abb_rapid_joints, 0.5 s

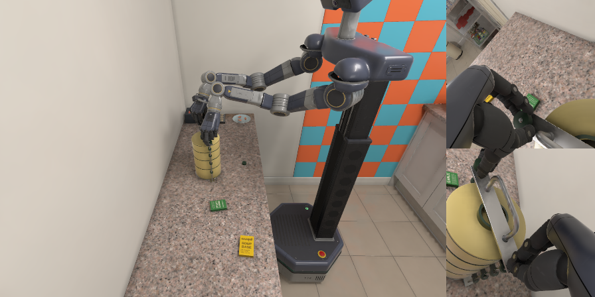R joints 16 64 -50 53 68 -73 -40, 638 -64 257, -1 0 -100, 47 88 0, 0, tips 15 44 123, 23 45 124, 6 45 125, -10 43 56, -22 42 51. L joints -48 65 54 56 -85 -92 73, 592 102 258, 0 1 -100, -29 -96 -1, 14, tips 14 -28 124, 24 -54 126, 5 -61 126, -10 -43 56, -22 -42 51. Torso joints 710. Base. Camera 474 1012 872, 4 -81 -58, -100 -3 -3
T_ROB_R: MoveAbsJ [15.9,64.5,-49.7,53.3,68.3,-73.1,-40.0], vmax, fine, tool0;
T_ROB_R: g_MoveTo 0.0;
T_ROB_R: Set_thumb [14.9,44.2,123.3];
T_ROB_R: Set_index [22.7,45.4,124.0];
T_ROB_R: Set_middle [6.5,45.4,124.5];
T_ROB_R: Set_ring [-9.9,43.2,56.2];
T_ROB_R: Set_little [-22.0,41.8,51.2];
T_ROB_L: MoveAbsJ [-47.6,64.7,53.8,56.3,-84.7,-91.9,73.3], vmax, fine, tool0;
T_ROB_L: g_MoveTo 13.9;
T_ROB_L: Set_thumb [14.4,-28.5,123.9];
T_ROB_L: Set_index [23.6,-53.9,126.1];
T_ROB_L: Set_middle [4.5,-60.8,126.1];
T_ROB_L: Set_ring [-10.3,-43.1,56.0];
T_ROB_L: Set_little [-21.8,-41.7,50.7];
Set_torso [709.7];
Set_base [0.0,0.0,0.0];

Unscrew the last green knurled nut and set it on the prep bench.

T_ROB_R: MoveAbsJ [15.9,64.4,-49.7,53.5,68.3,-73.2,-39.9], vmax, fine, tool0;
T_ROB_R: Set_thumb [16.6,52.5,120.2];
T_ROB_R: Set_index [21.7,42.3,122.9];
T_ROB_R: Set_middle [5.8,41.6,122.5];
T_ROB_R: Set_ring [-10.0,42.9,56.5];
T_ROB_R: Set_little [-21.7,41.9,51.2];
T_ROB_L: MoveAbsJ [-47.7,64.9,54.0,56.1,-84.3,-92.1,73.1], vmax, fine, tool0;
T_ROB_L: g_MoveTo 22.9;
T_ROB_L: Set_thumb [14.2,-23.4,124.1];
T_ROB_L: Set_index [23.5,-59.0,125.8];
T_ROB_L: Set_middle [5.2,-66.3,125.8];
T_ROB_L: Set_ring [-10.8,-42.7,55.5];
T_ROB_L: Set_little [-21.3,-41.6,50.6];
Set_base [0.1,0.0,0.0];
